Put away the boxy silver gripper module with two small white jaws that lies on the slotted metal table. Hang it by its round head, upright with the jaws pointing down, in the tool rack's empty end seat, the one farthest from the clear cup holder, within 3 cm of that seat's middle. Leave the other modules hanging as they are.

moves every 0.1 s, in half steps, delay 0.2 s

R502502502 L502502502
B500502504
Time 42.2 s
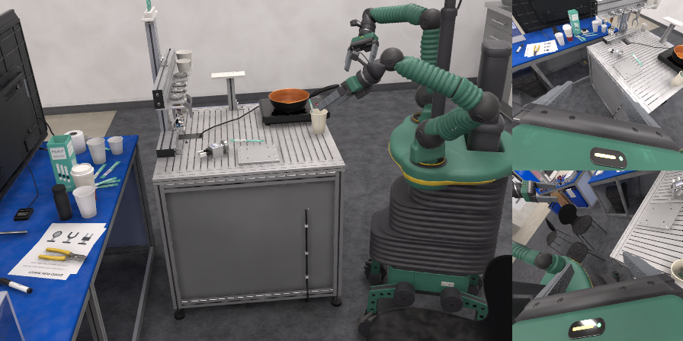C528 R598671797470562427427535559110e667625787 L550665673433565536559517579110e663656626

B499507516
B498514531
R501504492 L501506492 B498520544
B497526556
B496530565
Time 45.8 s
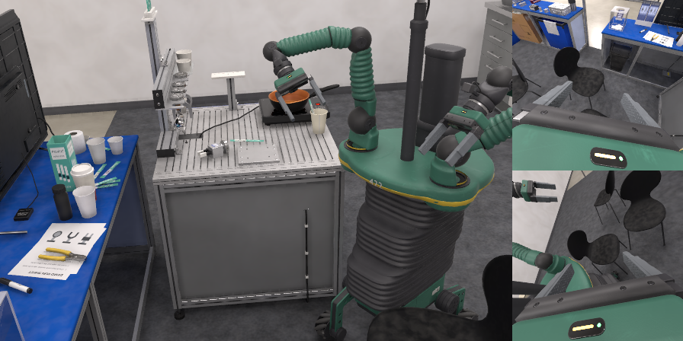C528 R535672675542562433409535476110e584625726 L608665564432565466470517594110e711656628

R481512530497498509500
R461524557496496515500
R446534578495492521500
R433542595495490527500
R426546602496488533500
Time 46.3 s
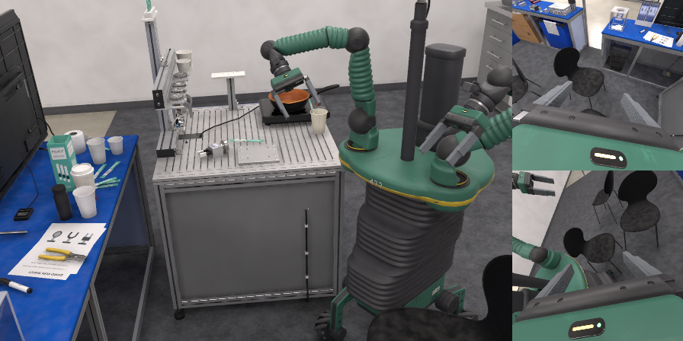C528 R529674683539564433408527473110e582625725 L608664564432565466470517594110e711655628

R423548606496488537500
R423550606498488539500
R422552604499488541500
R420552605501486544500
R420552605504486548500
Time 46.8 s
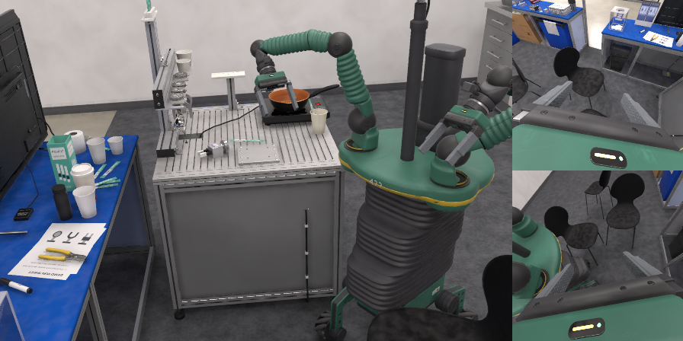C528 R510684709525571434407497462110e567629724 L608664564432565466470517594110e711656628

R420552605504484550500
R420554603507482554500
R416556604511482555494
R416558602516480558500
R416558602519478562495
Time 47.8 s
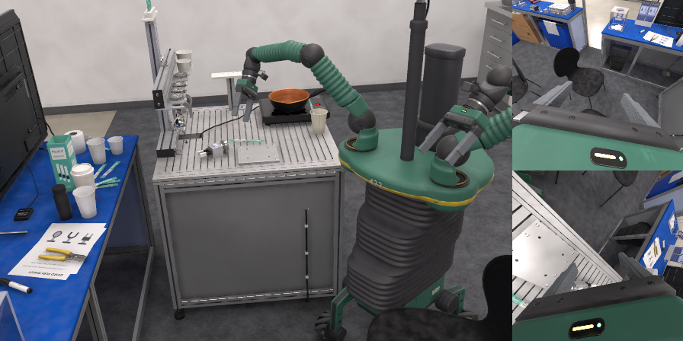C528 R468710762470582450466442426092e544642741 L608664564432565467470517594110e711656628

R425568572549460561494e479528522
R433570558549452550500e470540527
R440574543547446539500
R452568526540448530500
R464558512532456523500
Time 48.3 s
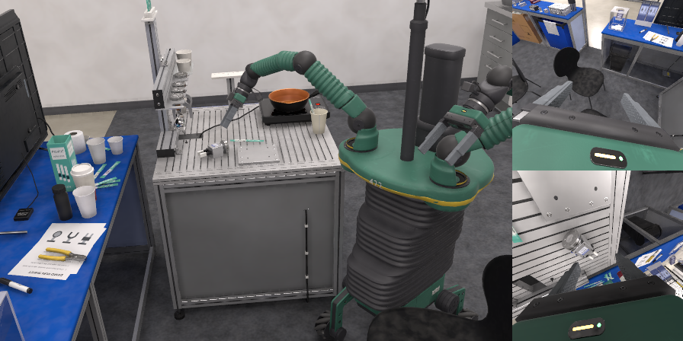C528 R450725780447577464517469407079e538651750 L608664564432565466470517594110e711656628

R478540502523470516500
R489526496516482511503
R497514496507492507500
R500504498503498504496
hold
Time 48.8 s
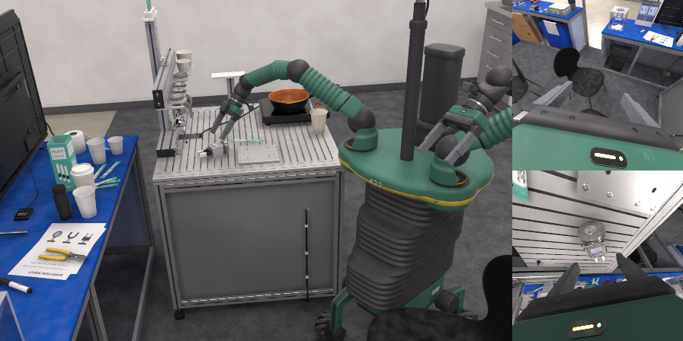C528 R442738783446577466553499415082e532661756 L608665564432565466470517594110e711656628

R502500498500500500500
R502500498500500500506
hold
R502500500
hold
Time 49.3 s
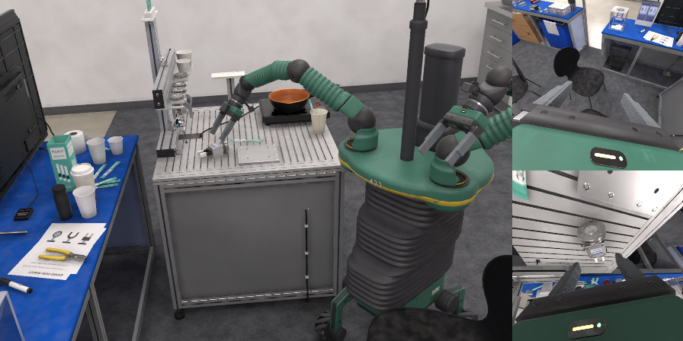C528 R441738783445577466553500415078e532661755 L608665564432565466470517594110e711656628

L502506500
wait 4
R504508499
hold
hold
hold
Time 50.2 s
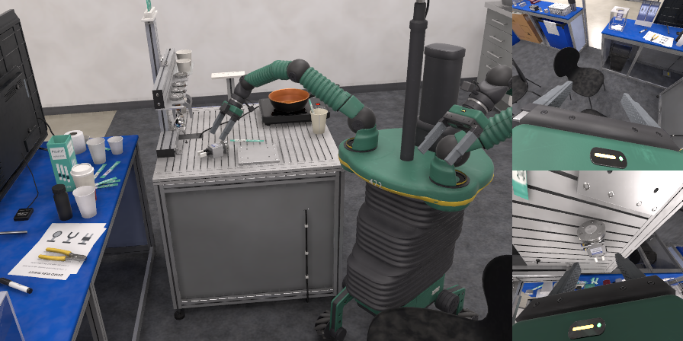C528 R442738783445576466553500415078e532660755 L608664564432565466470517594110e711655628

R499514496
R495524493
R490538490
R486546488500502500500
R484548489
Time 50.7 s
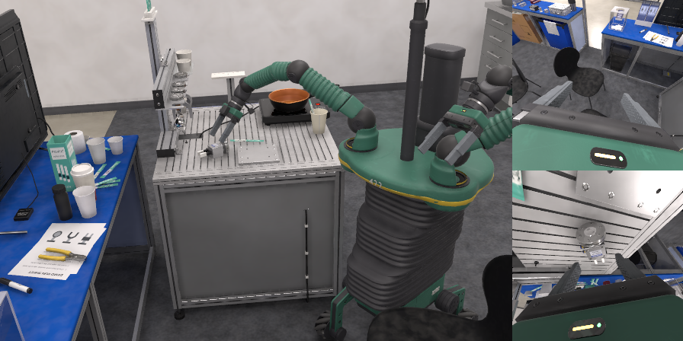C528 R441741782445576466553500415078e532661755 L608664564432565466470517594110e711655628

R486542490
R491532493500500500500
R495522495500500500460
R497514496500500500460
R500508498500500500460
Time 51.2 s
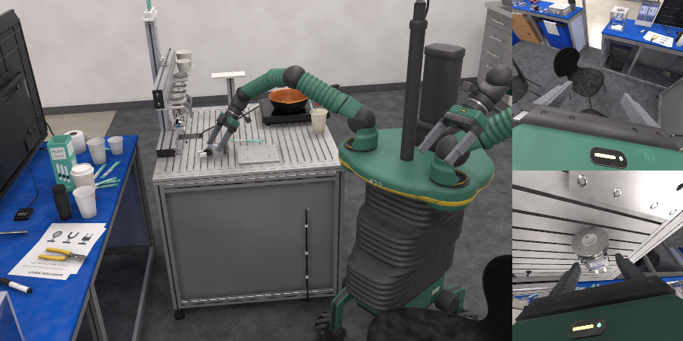C528 R437750780446577466553499415078e528667756 L608664564432565466470517594110e711655628

R502506500500500500460
R502504500500500500460
R502504500500500500490
R500504500500500502490
R502504500500500500490
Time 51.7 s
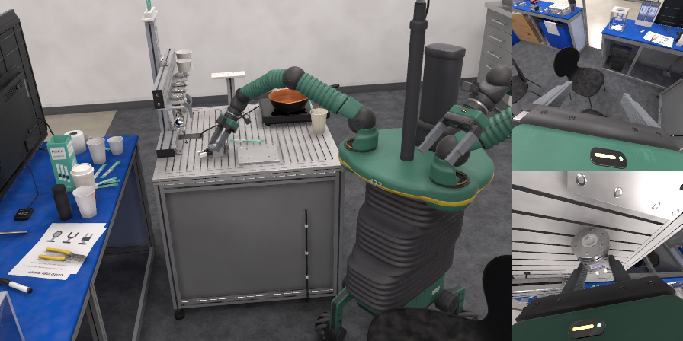C528 R437751779446577466553499415047e528668756 L608664564432565466470517594110e711655628

hold
hold
R504488499
R508470499500502500500
R510442498493516497500
R515422495483532493500
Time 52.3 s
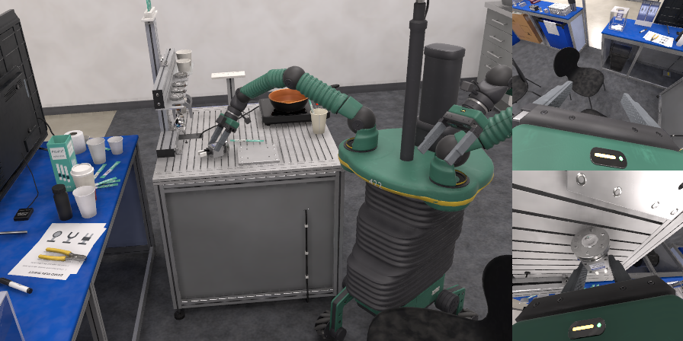C528 R437750779446577466553499415047e528667756 L608664565432565466470517594110e711655628

R515416491471548487500e523448466
R512428490462560482500e518456462
R508440488456568481500
R506444487454570481500
R506450487455568483500
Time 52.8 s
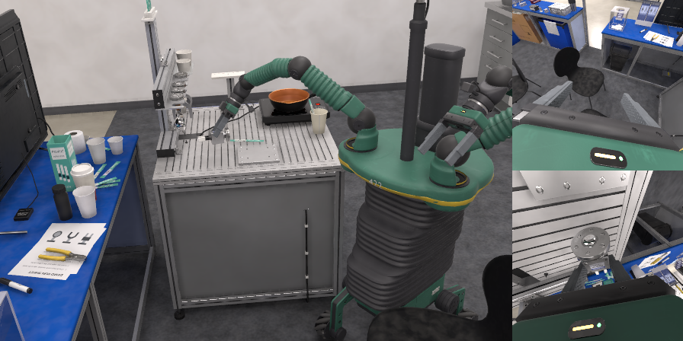C528 R439732778441576471515475404047e533656749 L608664564432565466470517594110e711656628

R506452485453568484500
R504456485451568486500
R504458485451566486500
R504462485451566486500
R501464484449566488500
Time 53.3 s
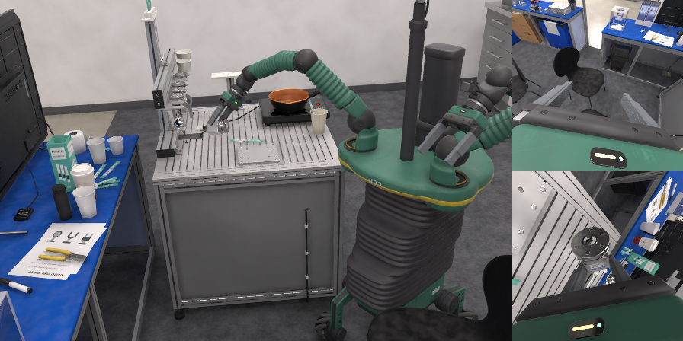C528 R440721774436573477455440434047e538647741 L608664564432565466470517594110e711656628

R499466482448566491500
R497474484448566491500
R493476485446564493500
R493478483446564493500
R491480485444564493500
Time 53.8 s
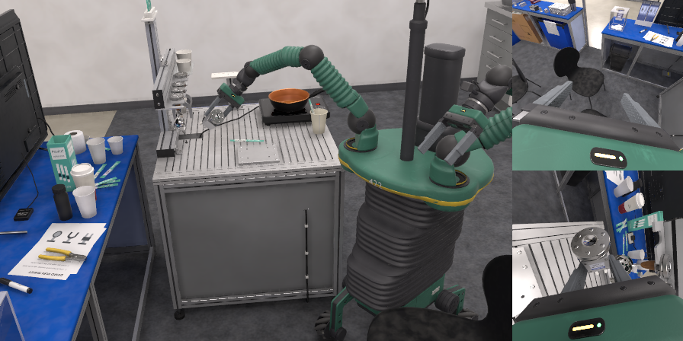C528 R439712770431571484428431502047e543641734 L608664564432565466470517594110e711655628

R489482486444564495500
R488484488443562498500e502498475
R484486487443562498500e498500474
R480488487441560498500
R476490488441560500500
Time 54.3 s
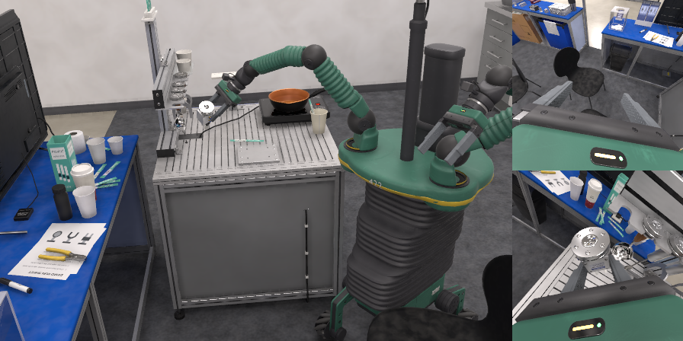C528 R435707766427567490447453571047e545640728 L608664564432565466470517594110e711655628

R476494492445554499500
R477490494453544500500
R481494495470528501500
R483496497484516501500
hold
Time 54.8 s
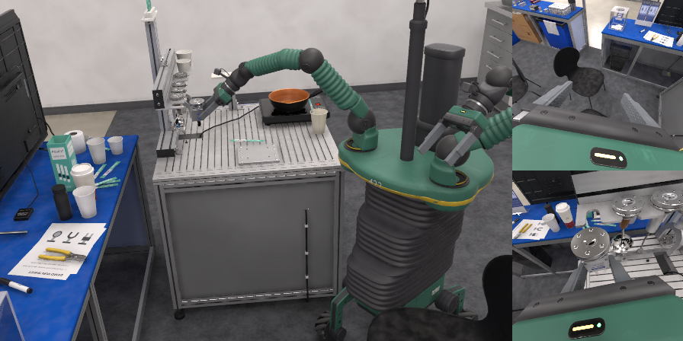C528 R428705764424565494488495599047e542642724 L608665564432565466470517594110e711656628

R500496500
R504496501498500502500
hold
hold
R494492501500502502500
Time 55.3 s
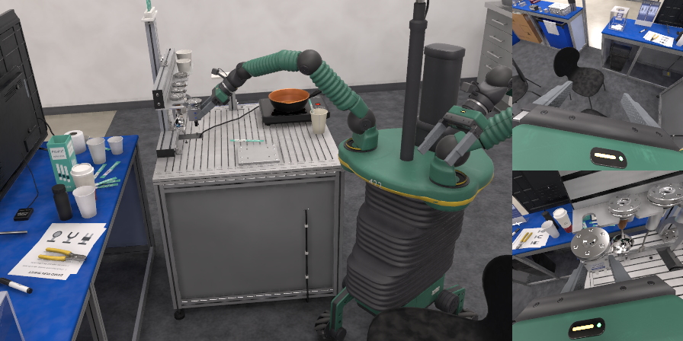C528 R426705764424565494493500600047e540643724 L608664564432565466470517594110e711656628

R484488501500504502500
R478490500
R476496500
R476500500
R477502498
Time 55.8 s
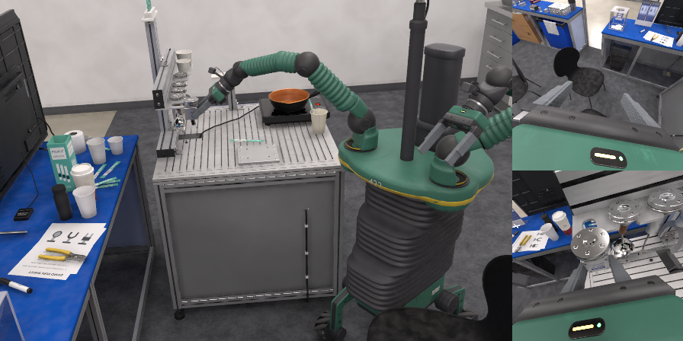C528 R423703764424565495494500600047e538645724 L608664564432565466470517594110e711656628

R477502496
R475498496
R473498498
R471496499
R471496499
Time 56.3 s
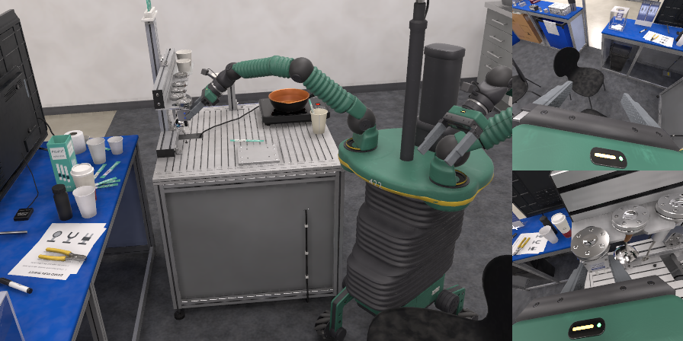C528 R415704763424565495494500600047e533650725 L608664564432565466470517594110e711656628

R473496496
R479498497
R486498498
R494498499
R500500500
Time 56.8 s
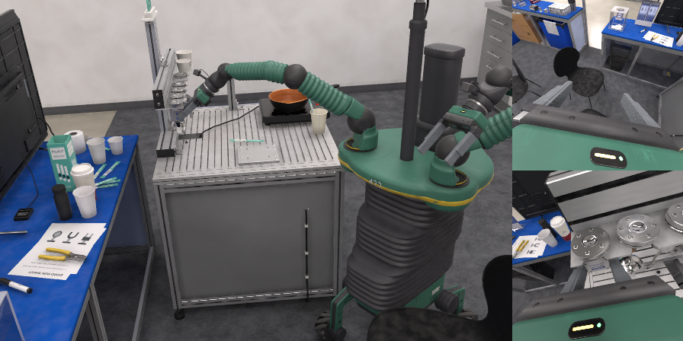C528 R407704763424564495494500600047e527657727 L608664564432565466470517594110e712656628

hold
hold
hold
R502502500500500500517
hold
hold
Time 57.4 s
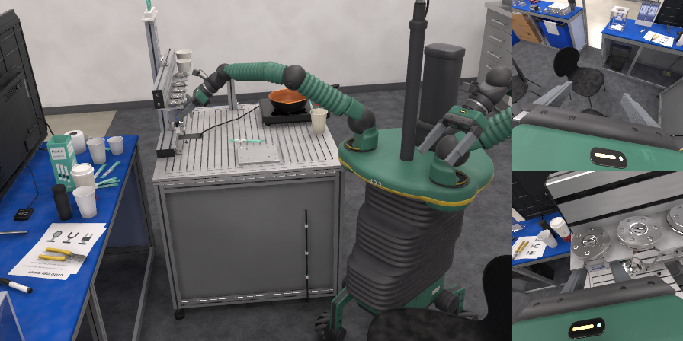C528 R406704763423564496494500600047e526658727 L608664564432565466470517594110e711656628

hold
R508496501500500500507
R518488501
R535474502
R551458503
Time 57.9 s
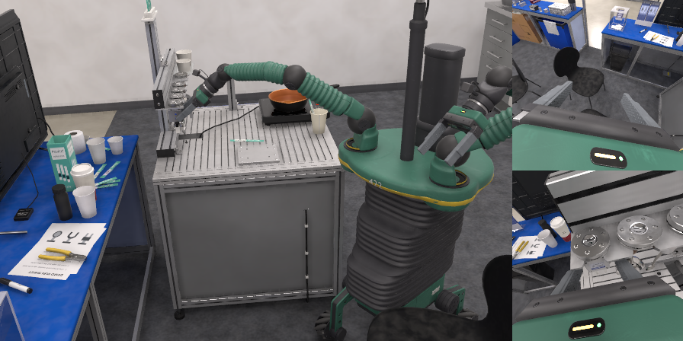C528 R407704763423564496494500600071e526658727 L608664564432565466470517594110e711656628

R566446505500500500538
R576440505
R572442504
R561452504
R541470503
